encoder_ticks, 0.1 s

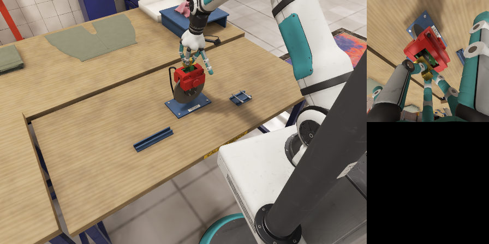R joints -6 43 82 10 47 -105, 711 103 270, 12 14 -98, -25 96 11, 10, tips 0 -16 146, 112 -37 130, 5 9 147, -7 9 147, -113 -37 129. Torso joints 805. Base. Camera -167 412 892, 64 -20 -74, -32 -95 -2
1980,2542,2982,2167,2586,854,10,0,-16,146,112,-37,130,5,9,147,-7,9,147,-113,-37,129,805,0,0,2048

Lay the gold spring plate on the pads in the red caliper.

1980,2545,2980,2162,2594,851,0,0,1,136,112,-36,130,-1,-3,139,0,-2,140,-114,-37,128,805,0,0,2048
